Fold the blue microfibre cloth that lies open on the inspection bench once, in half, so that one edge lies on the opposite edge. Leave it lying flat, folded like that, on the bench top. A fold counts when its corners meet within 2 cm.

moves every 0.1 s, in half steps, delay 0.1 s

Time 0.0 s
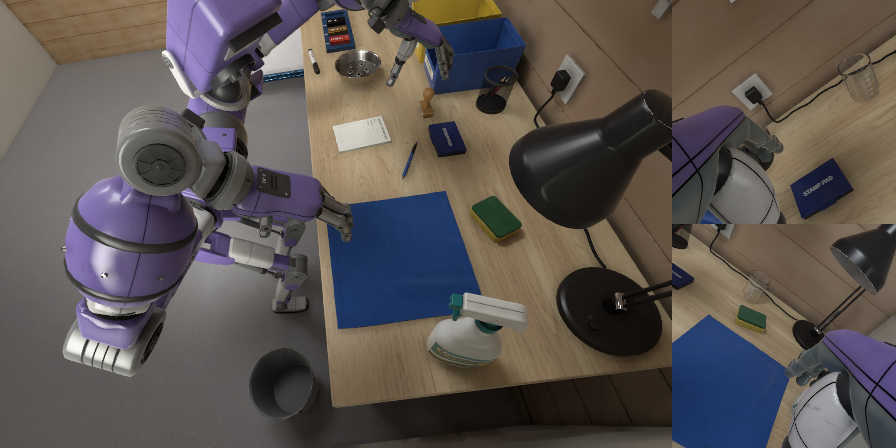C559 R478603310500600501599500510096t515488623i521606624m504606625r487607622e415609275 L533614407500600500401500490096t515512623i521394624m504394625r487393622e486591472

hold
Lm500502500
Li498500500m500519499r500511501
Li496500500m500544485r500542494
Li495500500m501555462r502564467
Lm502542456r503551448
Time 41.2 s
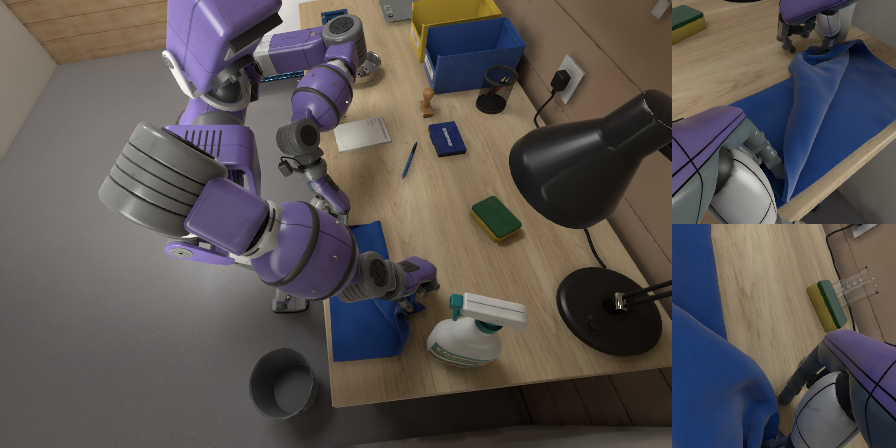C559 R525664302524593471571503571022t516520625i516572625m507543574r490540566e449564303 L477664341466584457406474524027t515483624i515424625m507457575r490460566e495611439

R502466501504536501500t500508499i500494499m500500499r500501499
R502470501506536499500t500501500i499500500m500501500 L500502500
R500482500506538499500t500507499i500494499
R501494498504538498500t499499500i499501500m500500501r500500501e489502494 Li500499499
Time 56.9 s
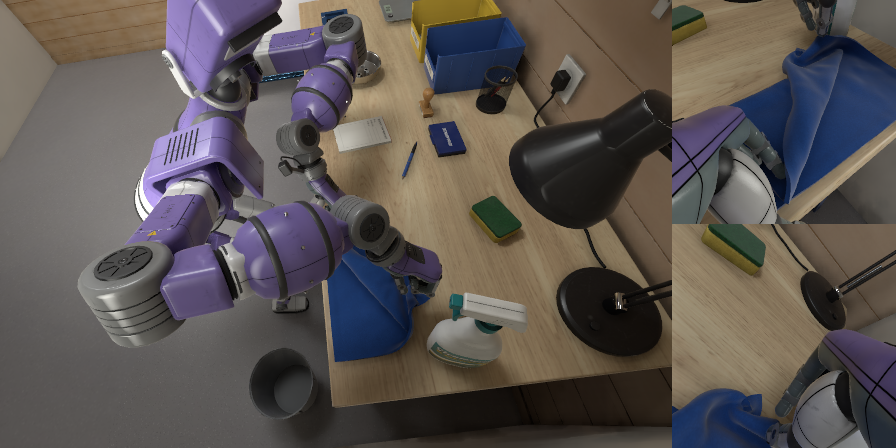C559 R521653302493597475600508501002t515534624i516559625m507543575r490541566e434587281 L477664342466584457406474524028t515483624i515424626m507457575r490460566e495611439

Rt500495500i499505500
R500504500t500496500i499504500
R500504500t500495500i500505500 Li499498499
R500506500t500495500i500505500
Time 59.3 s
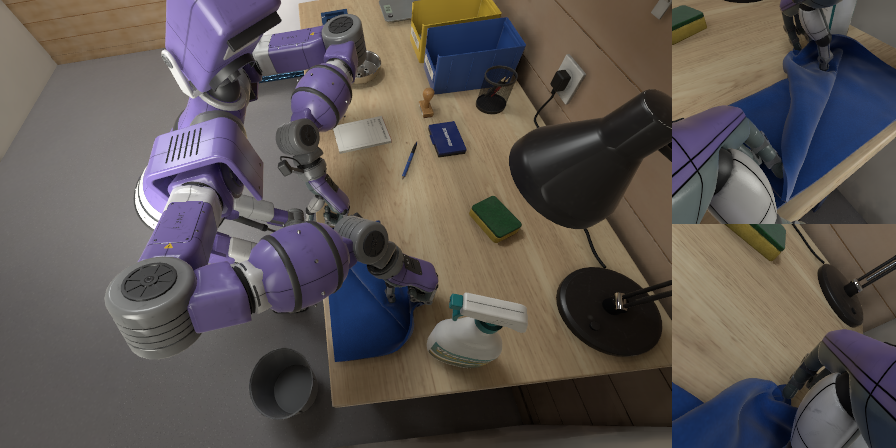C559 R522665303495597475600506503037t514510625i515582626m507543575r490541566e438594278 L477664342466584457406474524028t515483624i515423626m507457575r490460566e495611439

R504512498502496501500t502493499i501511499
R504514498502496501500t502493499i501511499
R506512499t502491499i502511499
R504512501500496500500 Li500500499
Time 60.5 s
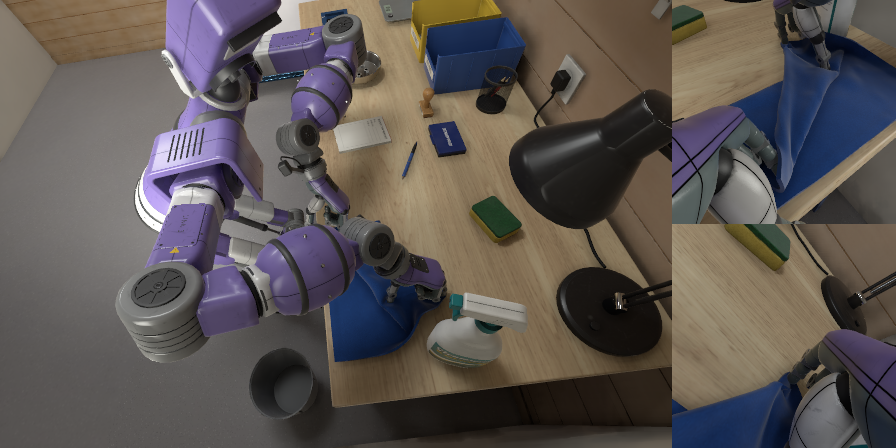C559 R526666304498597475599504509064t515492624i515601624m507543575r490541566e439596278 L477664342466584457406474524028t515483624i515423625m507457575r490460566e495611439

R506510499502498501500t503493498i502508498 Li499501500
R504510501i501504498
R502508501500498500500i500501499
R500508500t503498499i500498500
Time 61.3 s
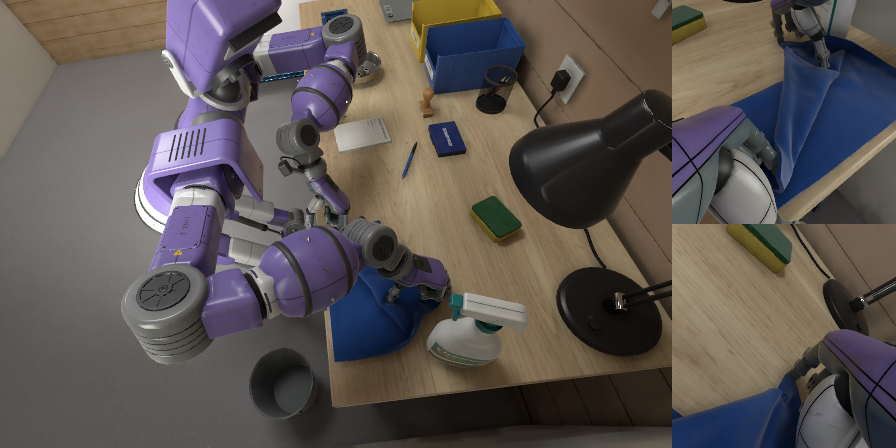C559 R527666304499597475599504511072t515487622i516604623m507543575r490541566e440597278 L477664342466584457406474524027t515483624i515424625m507457575r490460566e495611439

Rt506507502i500490503
Rt504507502i501490503
Rt501506501i501490502 Li500499500
Rt501505501
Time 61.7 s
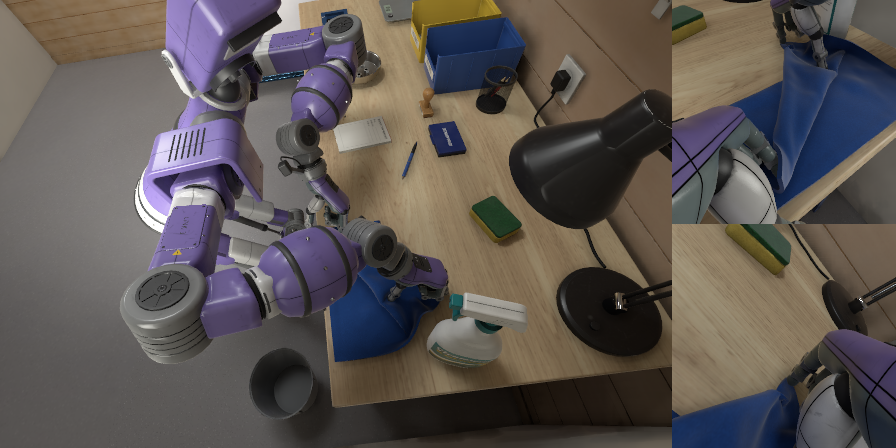C559 R527666304499597475599503511066t517489622i515598626m507543575r490541566e440597278 L477664342466584457406474524027t515483624i515424625m507457575r490460566e495611439

R498502499t502506502i501491502 Li501499500
R498488499t502506502
R498474499t503506503i501499501
R503466500500498500500t498505502i500505499 Li500499500
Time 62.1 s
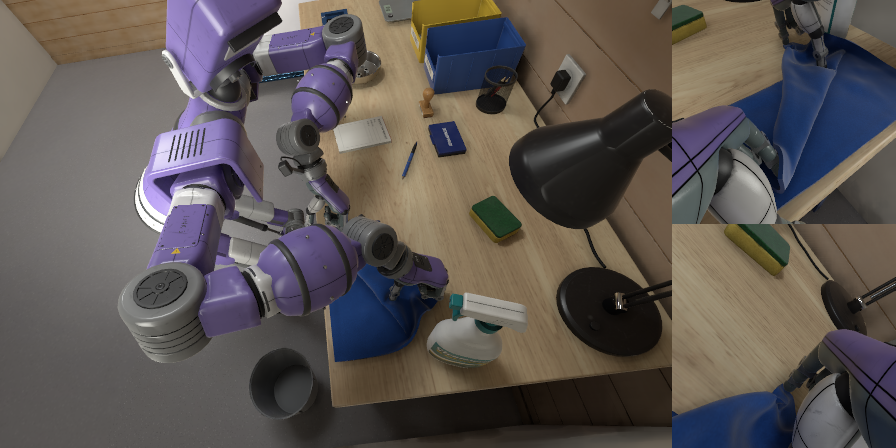C559 R527664304499597475599504511058t518494624i516590628m507543575r490541566e440596278 L477664342466584457406474524027t515483624i516424625m507457575r490460566e495611439

R504470501t497512502i500497500m500500498r500500499
R504486501501498498500t497524501i500482501m500500497r500500497 Li499499500
R504496501500498497500t499523500i500482500m500500497
R504502501500496497500t499492498i499514497m499500501r500500502
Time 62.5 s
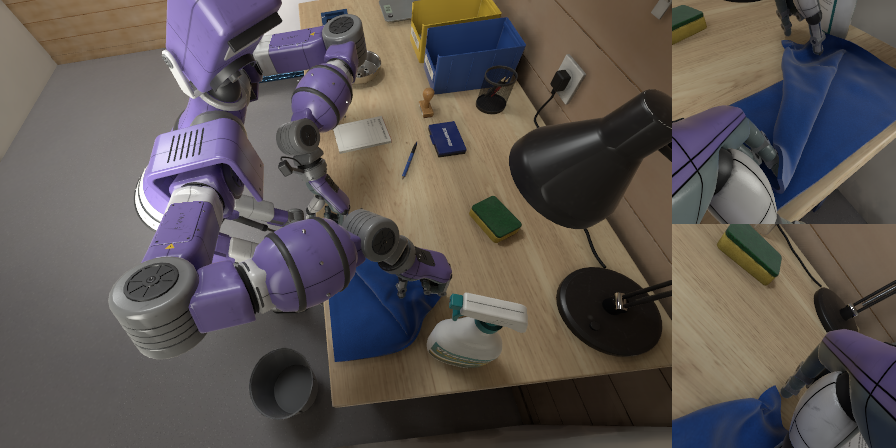C559 R528660304500597476599503513034t516511627i516578629m507543572r490541564e439594279 L477664342466584457406474524028t515483624i515424625m507457575r490460566e495611439

R504500501t499488498i499518497
R503500500501498498500t499504498i499503497
R503500500501498498500t500510499i500495498
R504500501500498497500t500503499i500499497
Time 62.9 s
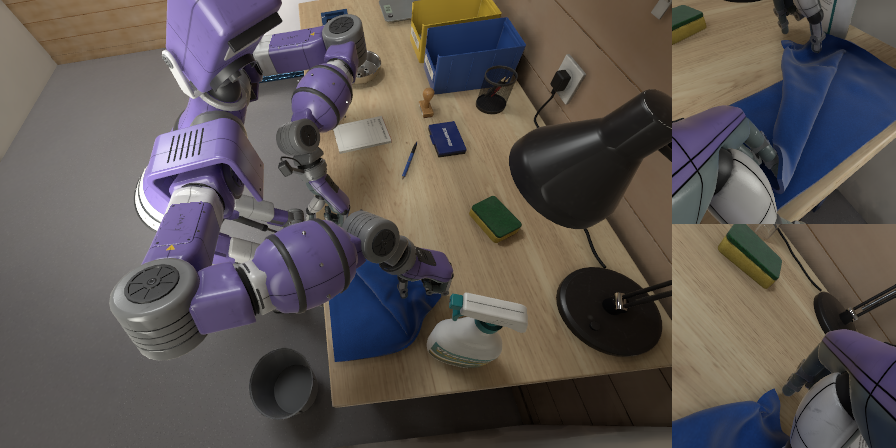C559 R528660304502597476599502514036t515511625i515582628m506543574r490541566e439594278 L477664341466584457406474524027t515483624i515424625m507457575r490460566e495611439

R506500502500498497500t500496500i500516498
R504500501501496498500i500510499
R504500501501496498500t500501500i500499500
Ri500489500
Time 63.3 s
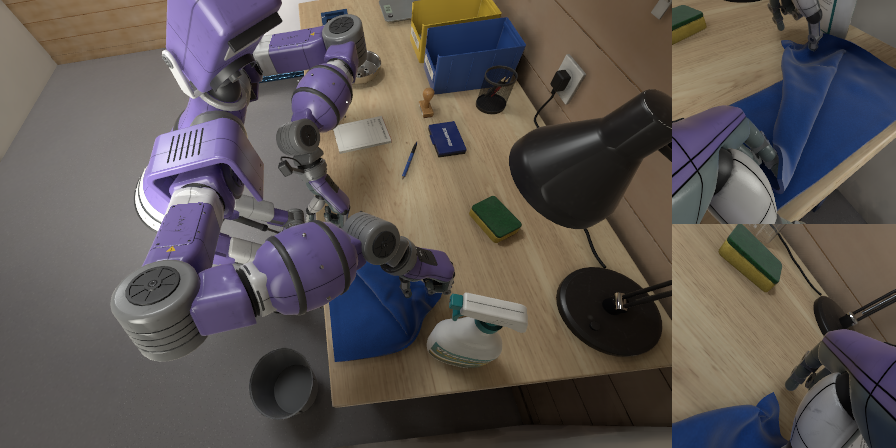C559 R529660305503597476599501517042t515511625i515591625m506543574r490541566e439595278 L477664341466584457406474524027t515483624i515424625m507457575r490460566e495611439

R504498501500498497500t500505500i500489500
R504496501i500491500 Li499498500
R504494501500498497500t500503500i500495500
R504494501501496498500t500502500i500495500
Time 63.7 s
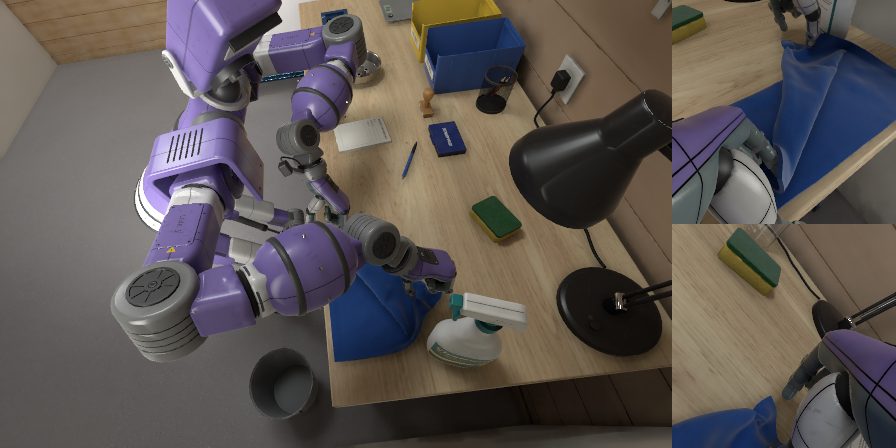C559 R530659305505597476598499518031t515515625i515578626m506543574r490541566e439595278 L477664341466584457406474524028t515483624i515424625m507457575r490460566e495611439

Rt500503500i500496500
Rt500499500i500499500
Rt501507499i501491499r500500499 Li500499500
Rt500502500i500499500
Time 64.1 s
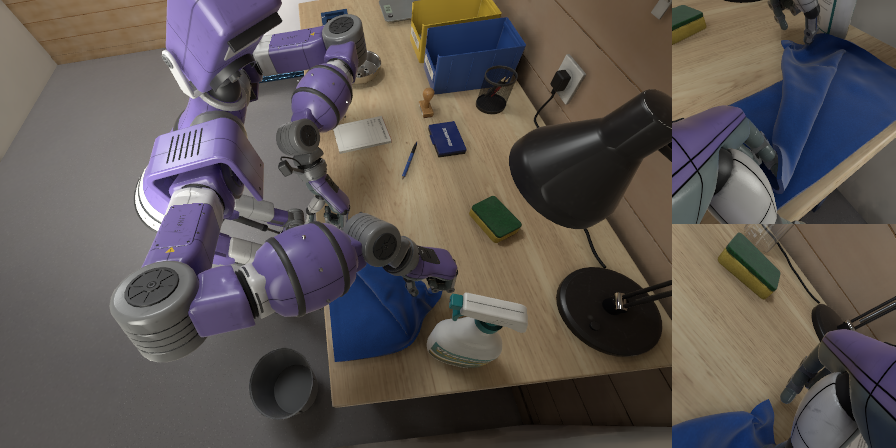C559 R531658305506597477598498520027t515517624i515575626m506543574r490541566e439595278 L477664341466584457406474524028t515483624i515424625m507457575r490460566e495611439

Rt500506499i500494499
R508500503496504505500t499499500i499503500
R516498505490512515500t500499500r500500501
R525504507490518525500
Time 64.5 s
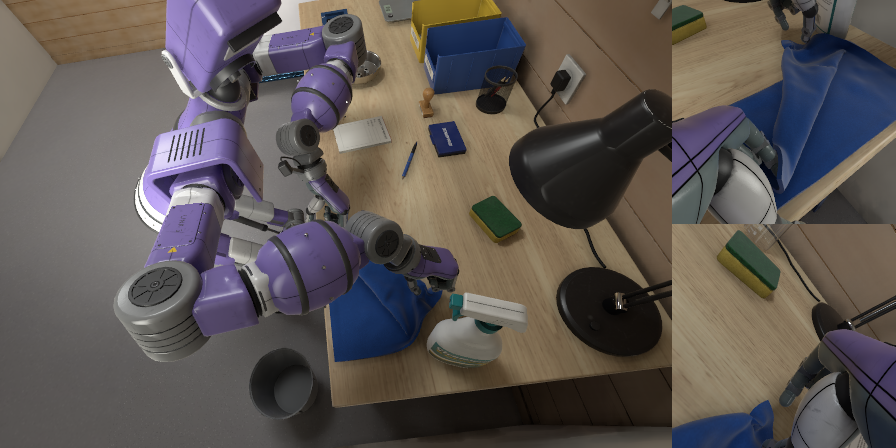C559 R531658305504597475598501518021t515521624i515572625m506543574r490541565e440596278 L477664341466584457406474524028t515483624i515424625m507457575r490460566e495611439

R530514511492518532500i500501500
R525522510495512532500
R518528506498504532500 Li500498501
R510528503500500523500
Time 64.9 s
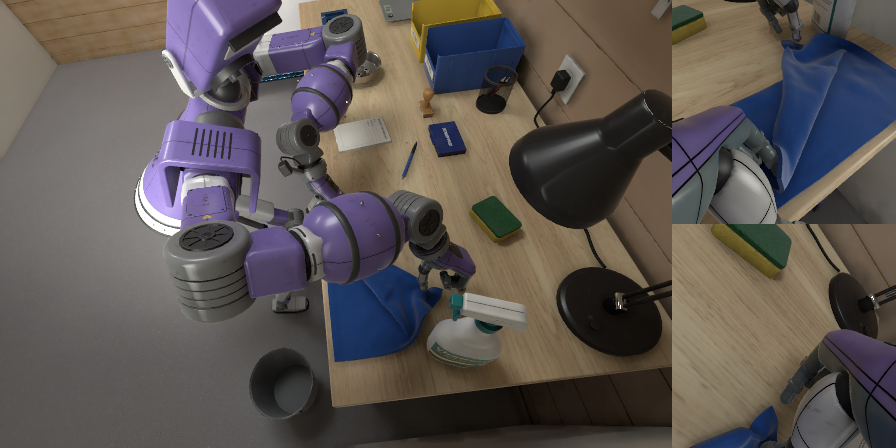C559 R536661306480593471597523506024t515520624i515574625m506543574r490541566e456587287 L477664342466584457406474524028t515483624i515424625m507457575r490460566e495611439

R503520502500500510500
R497512500499500504500
R494504498501500506500 Li500498500
R495504496499500514500t500502500i500498500
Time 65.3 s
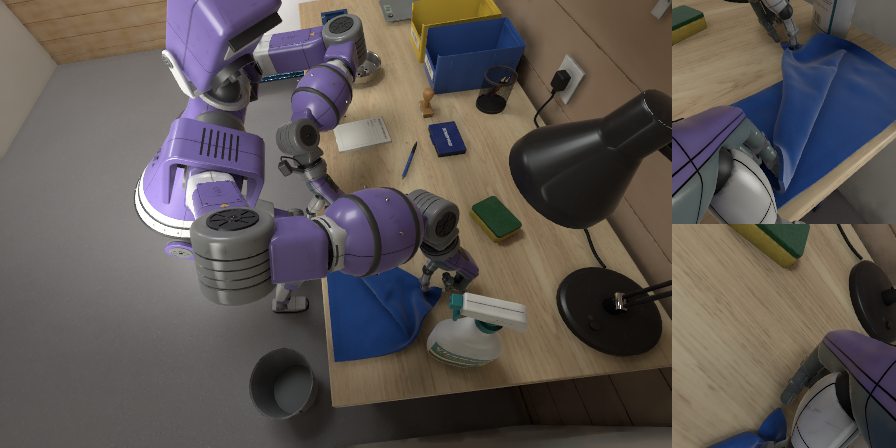C559 R536664307472591470595531507024t515520624i515574625m506543574r490541566e463585291 L477663342466584457406474524028t515483624i515424626m507457575r490460566e495611439

R501502496499500524500t500510499i501491499m500500499r500500498
R507502498498500532500t501519496i502482496m501500497r500500497
R508502499497500533500t503530490i504471490r500500497
R508500499497500533500t502521493i503480493m500500497r500500497e554512535
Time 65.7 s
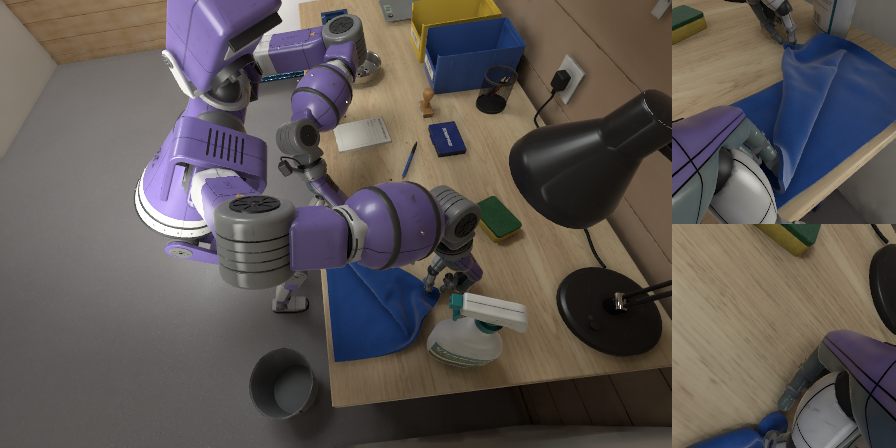C559 R536664306457585470588547506004t516533622i516561623m506543572r490541564e468585295 L477664342466584457406474524028t515483624i515424626m507457575r490460566e495611439

R506502499498500532500t499487504i498513504m500500502r500500502e547526524
R501504498500500523500t499490504i498510504 Li499498499
R497504498t500495502i499504502m500501500r499500500
R492500497t499495501i499504501m500500502r500500501
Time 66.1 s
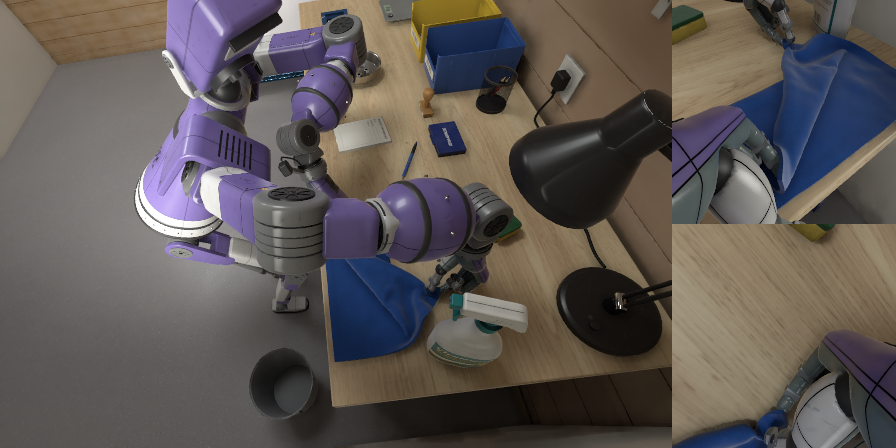C559 R536664306442575469578563506008t515531624i516564624m507543573r490541565e478588301 L477664341466584457406474524028t515483624i515424625m507457575r490460566e495611439

R489500494
R491500495i499504501m500500502
Li500499501
hold
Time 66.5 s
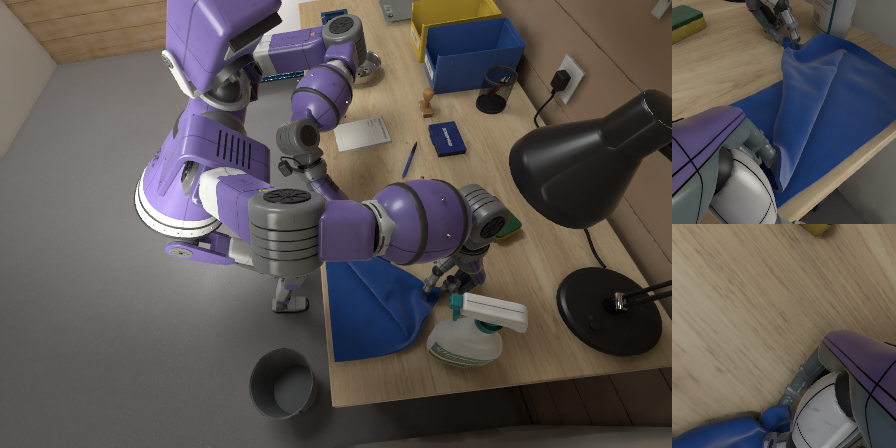C559 R534664306442575468578563506012t515527624i515565625m507543574r490541566e477588300 L477664341466584457406474524028t515483624i515423625m507457575r490460566e495611439

Ri499502501 Li500500501
hold
R498502499t500501500i500501500
R498504499t501509498i501494498m500500499r500500499
Rt502517496i503486496m500500497r500500497
R502504501500500497500t503526491i504477491
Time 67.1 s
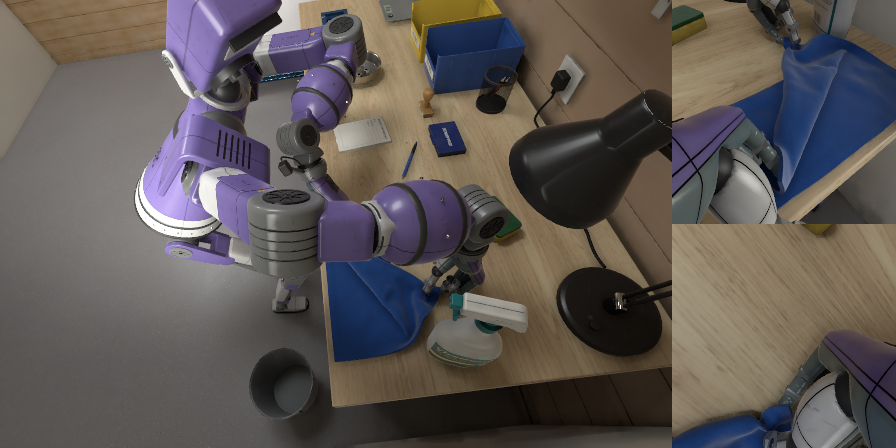C559 R534664305442575468578563506006t515531623i516562624m507544573r490541565e476588300 L477664342466584457406474524028t515483624i515424626m507457575r490460566e495611439

R504504501i503481492m500500497r500500497
R504504501500500497500t503523489i504478489m500500497r500500497
R504504501500500497500m500500497 Li500499499
R504504501501500496500t503523489i505477489m500500497r500500497
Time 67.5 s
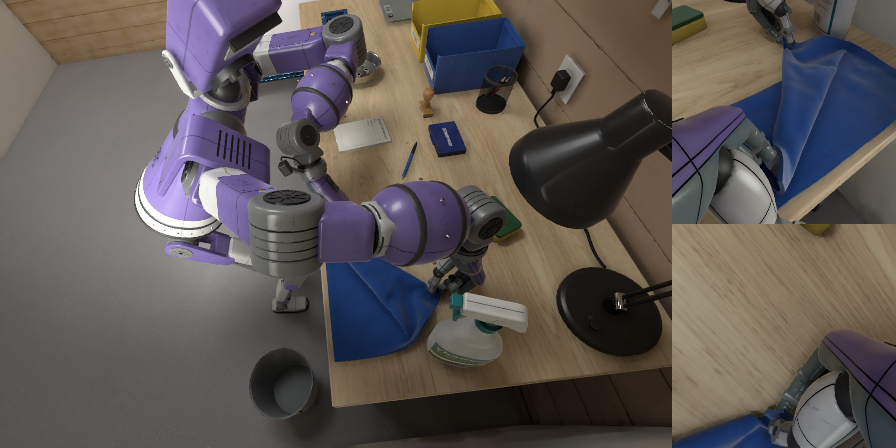C559 R535665306443576468579561505000t516540621i517555622m507544569r490541561e476588299 L477664342466584457406474524028t515483624i515424626m507457575r490460566e495611439

Rt503524489m500500497r500501497
R503502500500500497500i505476488m500500497
R503502500500500497500t503525488i505475487m500500497r500501498
Rt503526488m500500497r500501498
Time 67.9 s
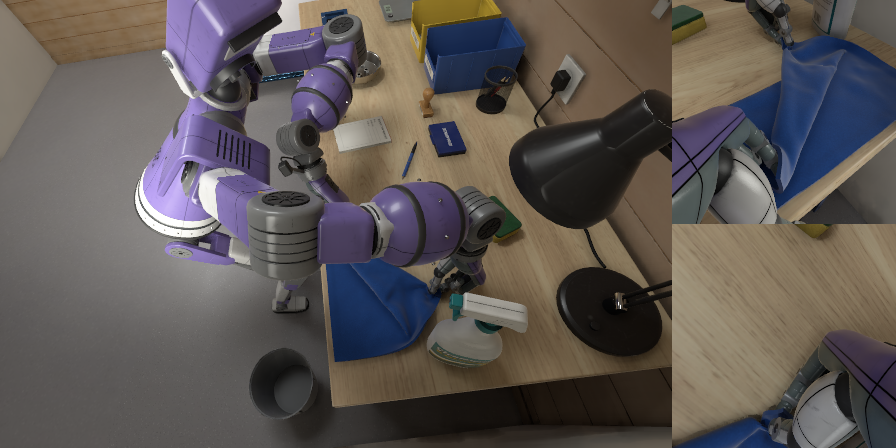C559 R535665306445577468580560505000t516540622i517555623m507544566r490542558e476588299 L477664342466584457406474524028t515483624i515423625m507457575r490460566e495611439

R498496499m500501498 Li499499501
R496488499r500501499
R494478498501500493500i505474486m500501499 Li500500501
R490470497501500483500t503526487
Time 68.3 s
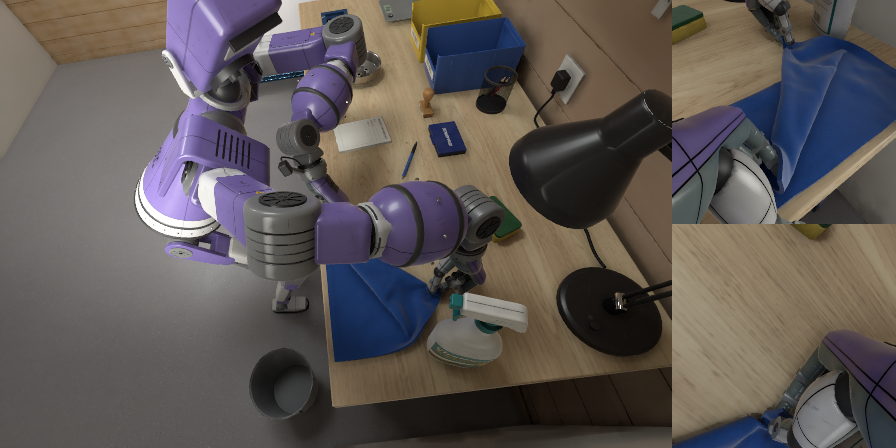C559 R535664306445578469581559505000t516540622i517555623m507545563r490543556e475588299 L477664341466584457406474524028t515483624i515424626m507457575r490460566e495611439

R488472499502500481500
Rt503526487
hold
R502500501500500500500
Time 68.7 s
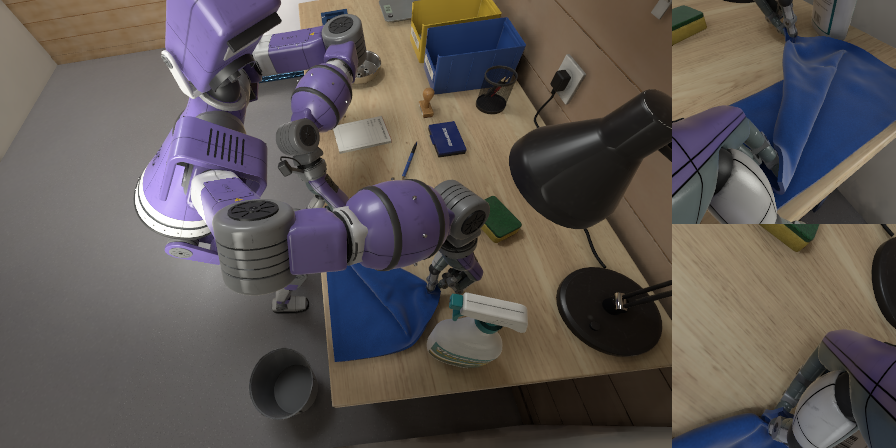C559 R534660305453583469586551506000t516540622i517555624m507545563r490543556e469586294 L477664342466584457406474524028t515483624i515424626m507457575r490460566e495611439

hold
hold
Li499499499
hold
hold
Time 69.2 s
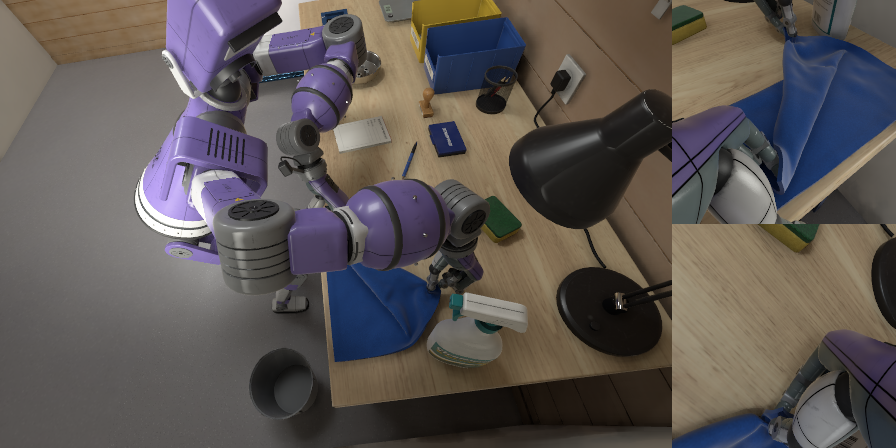C559 R534660306453583470586551506000t516540622i517555624m507545563r490543556e468586294 L477664341466584457406474524027t515483624i515424625m507457575r490460566e495611439

hold
R497496498500500497500 Li500499500
R482476494499504489500
R464452487497508478500 Li500499501
R446432475497510472500e402514443
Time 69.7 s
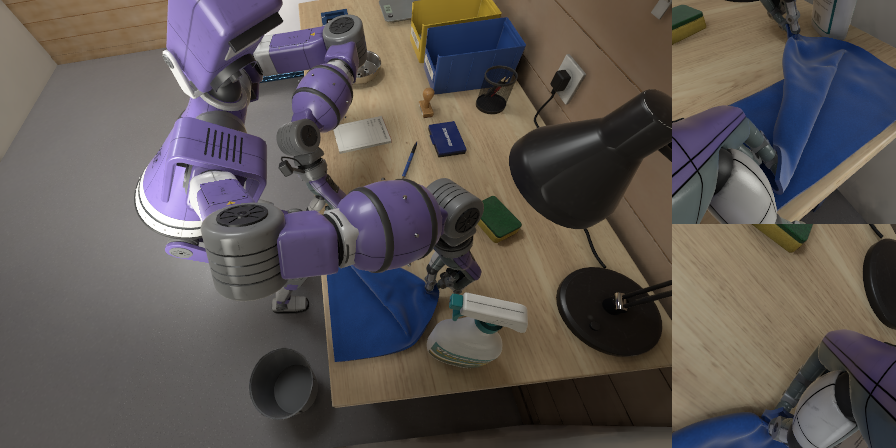C559 R532657305457585470589546504000t516540622i517555624m507545563r490543556e465586293 L477664341466584457406474524027t515483624i515424625m507457575r490460566e495611439

R435428466497510472500e393542436
R437442463497510478500e410574439
R448462466495508483500i505473486e438600449
R452470467496506486500e465638457
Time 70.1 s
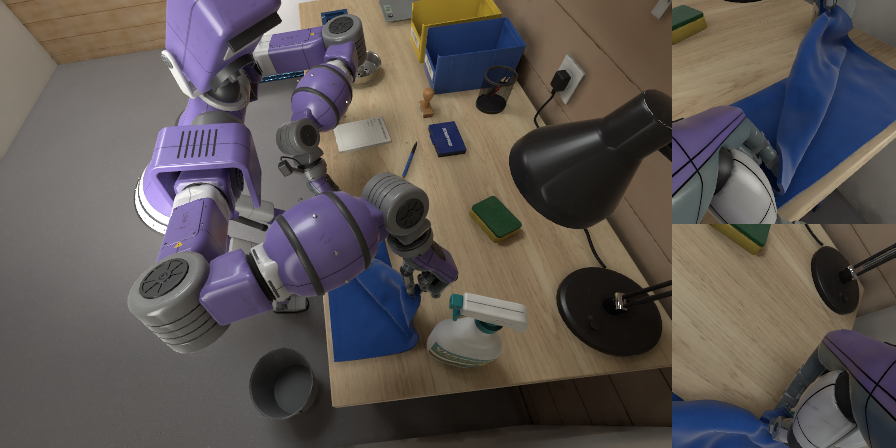C559 R520644298473592471596528497000t516541622i517555624m507545563r490543556e445594280 L477664342466584457406474524028t515483624i515424626m507457575r490460566e495611439

R454474468496504486500e503682477
R452484467497506488500t503527487e527694501 Li500498500
R446496462497508488500e507650513
R440502460496508486500e473594512 L500500500
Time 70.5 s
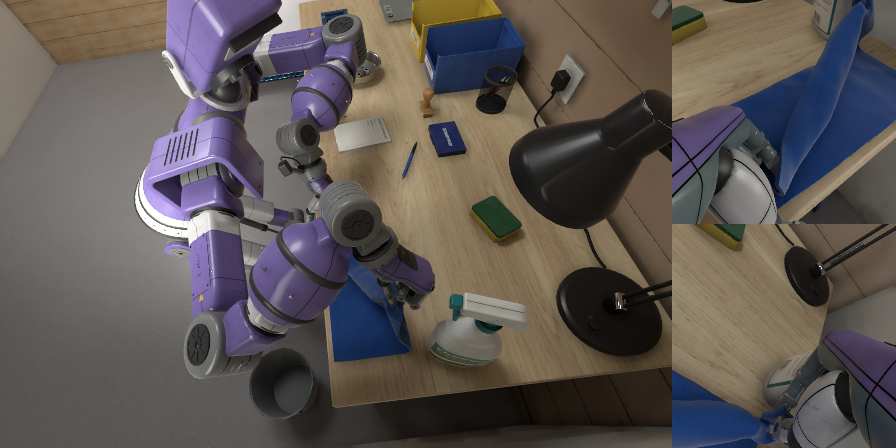C559 R511640292483594471598516494000t515541622i517555624m507545563r490543556e444629275 L477664341466584457406474524028t515483624i515424626m507457575r490460566e495611439

R434514458494508482500t504527487i506472485e441578510 L500490500
R426530455496510476500e421592522 L501474498
R428546459495512473500e404600534 L511460493i500499500
R438552469494512475500e389580540 L524452483i500501500
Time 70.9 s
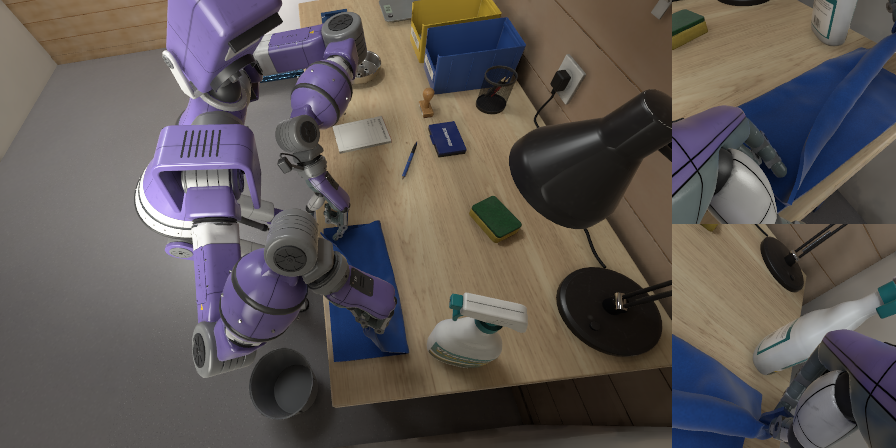C559 R499644284496595470599500488000t515541622i516555624m507545563r490543556e435650279 L477660341466584457406474524028t515483624i515422626m507457575r490460566e495609439

R451552482494512475500i506471485e386566545 L544460466
R463544489495510473500e398554552 L565474447
R478528495496508482500t504527486e433538539 L578494434
R491512498498504493500t504528486i506471484e474514517 L579510432
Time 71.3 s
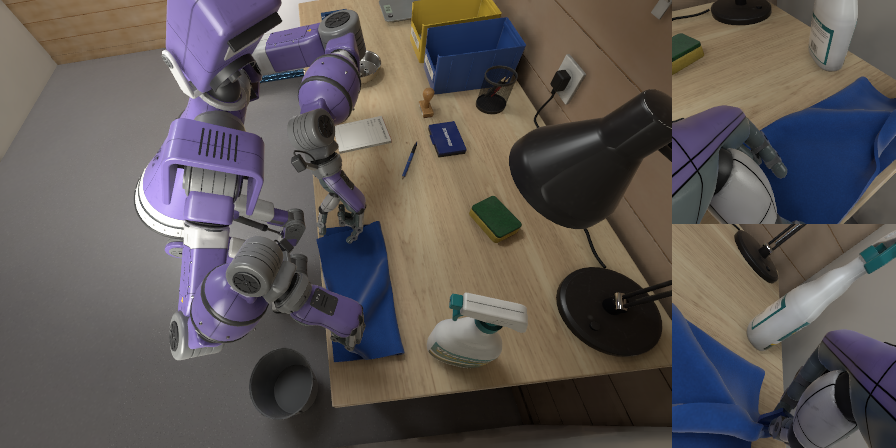C559 R490654280512593466596481480000t515541623i516555624m507545563r490543556e413665288 L488653333466584457406474524028t515483624i515423626m507457575r490460566e494606436

L571526439
L562534447
L543538462
L526536477
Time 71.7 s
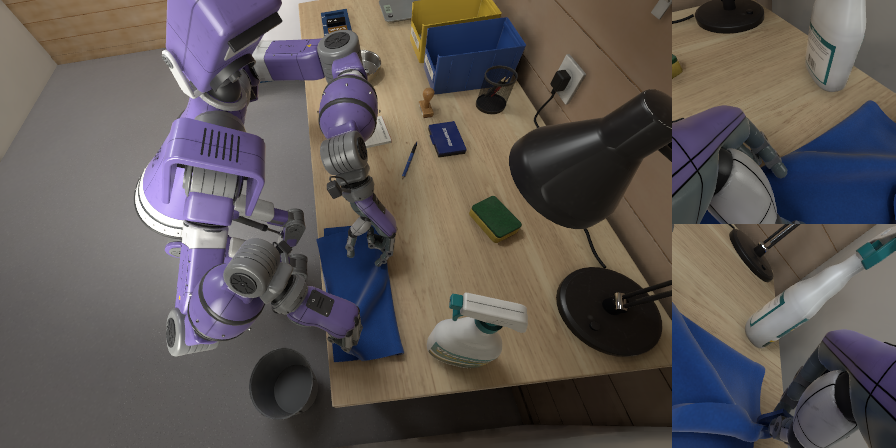C559 R489654280513593465596479479000t515541623i516555625m507545563r490543556e410667290 L502658322465584458407474524028t515483624i515423626m507457575r490460566e492611425

L510532490
L504526498
L500516500
R498500499 L500512500
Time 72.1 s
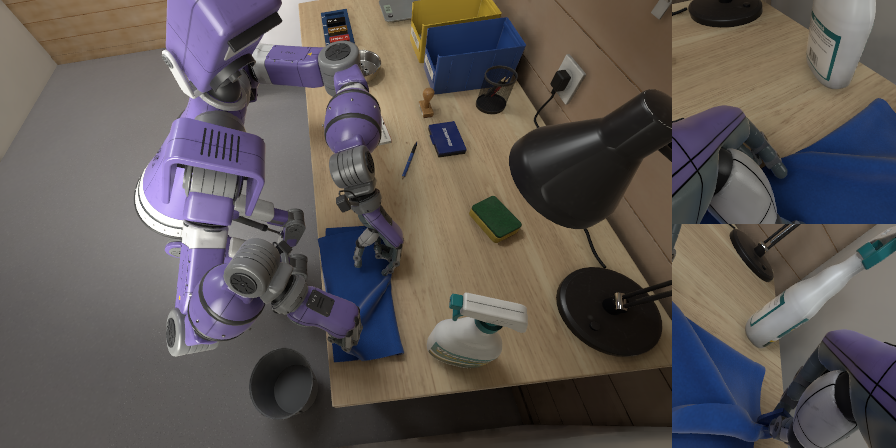C559 R489654280512593466596479479000t515541623i516555625m507545563r490543556e410667290 L504664320466584457406474524027t515483624i515424625m507457575r490460566e492616422

R495500496e490496500
R492498491e478490498
R490498487e474486497
R491496485e477486497 Li499497500
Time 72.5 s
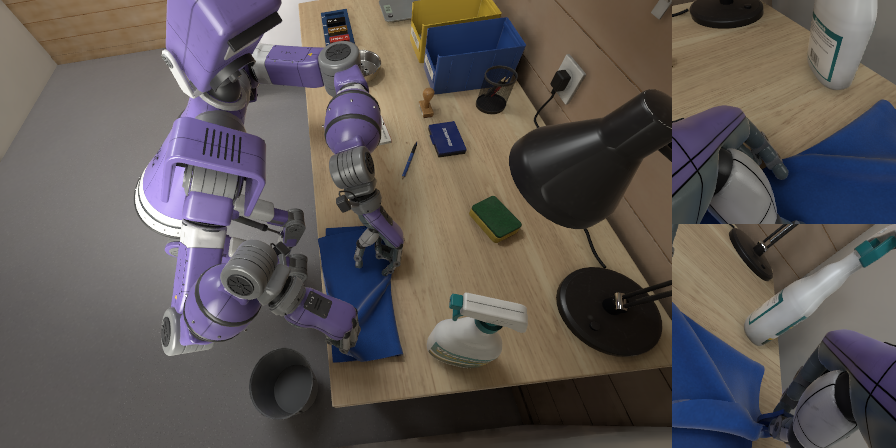C559 R488654279513593465596479479000t515541623i516555625m507545563r490543556e408666290 L504664320467584456406475524027t515483624i516425625m507457575r490460566e492616422

R493498487e477486497
R494496488e480486497
R496498489e480486497 Li498496500
R496498492e484486498
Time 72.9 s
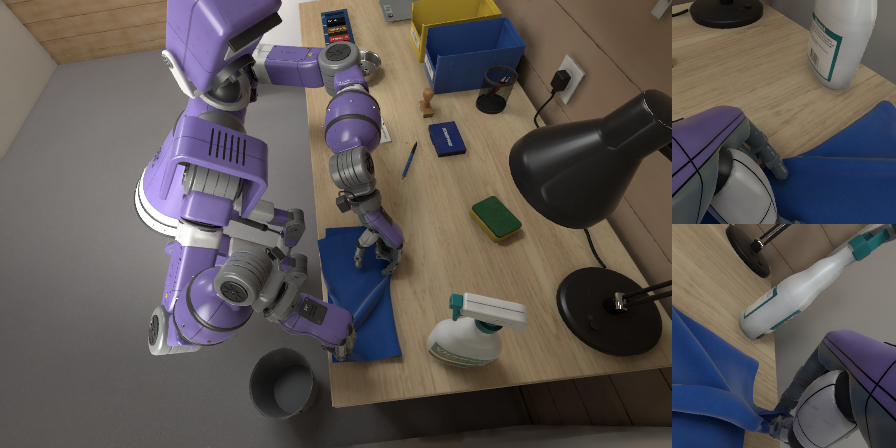C559 R487653276513593465596479479000t515541623i516555625m507545563r490543556e403663289 L504664320467584456406475524027t515483624i516425625m507457575r490460566e492616422

R498498493e488492499
R498498496e494498501
Li499496501
hold
hold
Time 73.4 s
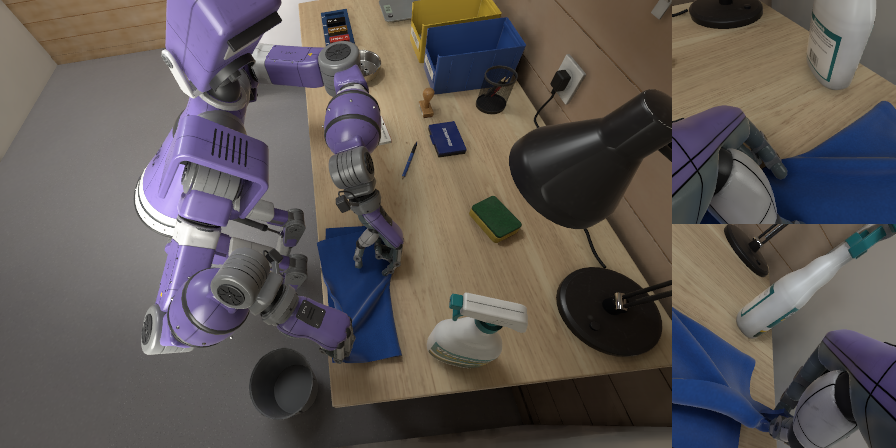C559 R486653275513593465596479479000t515541623i516555625m507545563r490543556e401661289 L504664320467584456406475524027t515483624i515425625m507457575r490460566e492616422

R500500497 Li499495501
R498498493e487492497
R496498492e484486498
R495498491e481486498
R497498490e486490499 Li498494500
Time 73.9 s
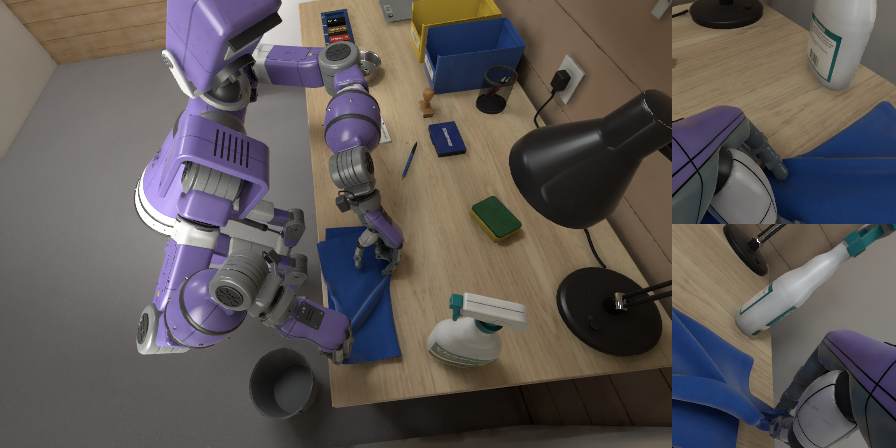C559 R485653274513593465596479479000t515541623i516555625m507545563r490543556e399659289 L504664320467584456406475524027t515483624i515425626m507457575r490460566e492616422

R497498490e488490499
R498498493e490492500
Re494498501
hold
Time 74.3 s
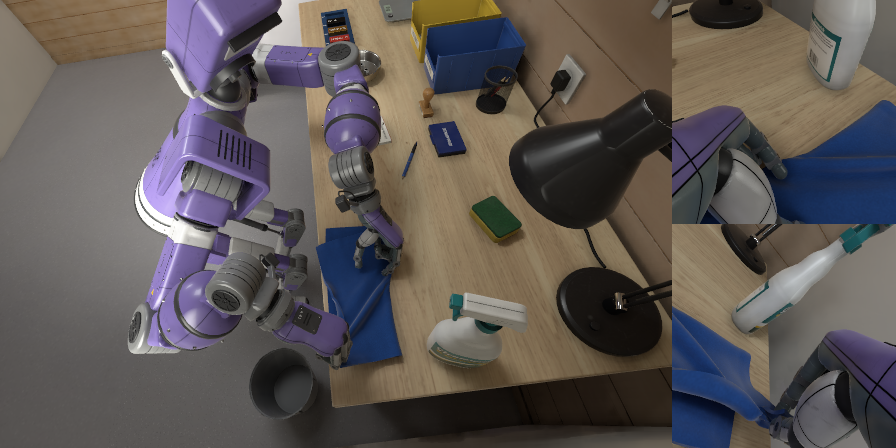C559 R485652273513593465596479479000t515541623i516555625m507545563r490543556e397657288 L504664320467584456406475524027t515483624i515424625m507457575r490460566e492616422

hold
Li499494500
hold
R500500497
R497500495e490492500
R496500492e483484499
R496498492e483486499 Li498493501
